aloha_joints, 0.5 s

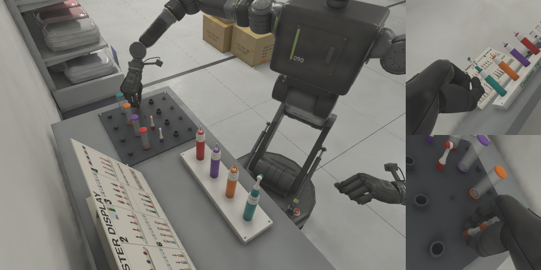R joints 68 92 -99 79 139 -32 -65, 367 -589 24, 0 0 -100, 94 33 0, 7, tips 15 35 124, 24 57 126, 7 57 126, -10 40 59, -21 40 53. L joints 14 83 -51 111 29 39 19, 387 248 118, 55 -57 -61, -25 59 -77, 0, tips 35 -65 102, 21 -42 64, 6 -40 64, -10 -38 59, -22 -37 55. Torso joints 275. Base. Camera 916 159 741, -57 -40 -72, -59 80 2
[0.237, 1.446, -0.891, 1.935, 0.512, 0.672, 0.328, 0.00, 0.035, -0.065, 0.102, 0.021, -0.042, 0.064, 0.006, -0.040, 0.064, -0.010, -0.038, 0.059, -0.022, -0.037, 0.055, 1.188, 1.604, -1.724, 1.382, 2.421, -0.555, -1.128, 0.07, 0.015, 0.035, 0.124, 0.024, 0.057, 0.126, 0.007, 0.057, 0.126, -0.010, 0.040, 0.059, -0.021, 0.040, 0.053, 0.275, 0.000, 0.000, 0.000]

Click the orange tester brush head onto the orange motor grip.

[0.237, 1.446, -0.891, 1.935, 0.512, 0.672, 0.327, 0.00, 0.035, -0.065, 0.101, 0.021, -0.042, 0.064, 0.006, -0.040, 0.064, -0.010, -0.038, 0.059, -0.022, -0.037, 0.055, 1.199, 1.630, -1.692, 1.407, 2.361, -0.584, -1.071, 0.00, 0.016, 0.045, 0.121, 0.022, 0.051, 0.124, 0.006, 0.052, 0.124, -0.011, 0.042, 0.056, -0.021, 0.041, 0.052, 0.275, 0.000, 0.000, 0.000]
